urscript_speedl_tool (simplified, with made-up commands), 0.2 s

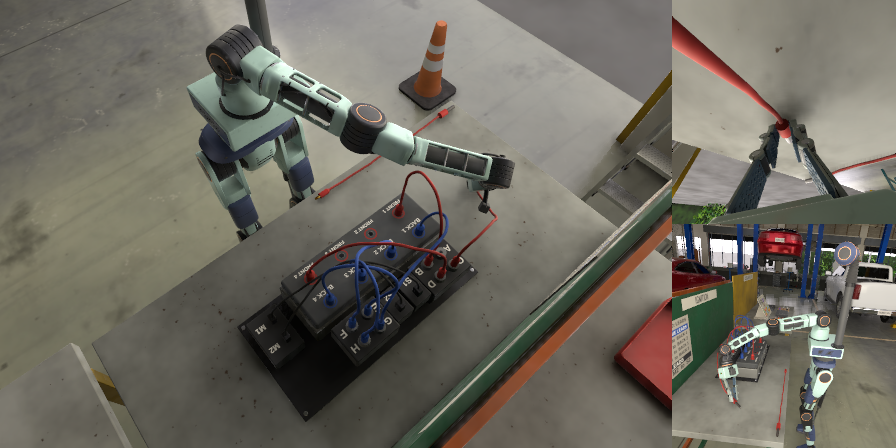R 419 1128 784, 11 86 49, -99 16 -5, 20. Base. Camera 1161, -1 87 50, 100 1 0

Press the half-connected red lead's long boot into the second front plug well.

speedl(in_tool([-0.008, 0.000, -0.012, -0.01, 0.01, 0.00]), a=5)
rq_move(237)
set_base([0.000, 0.000, 0.00])
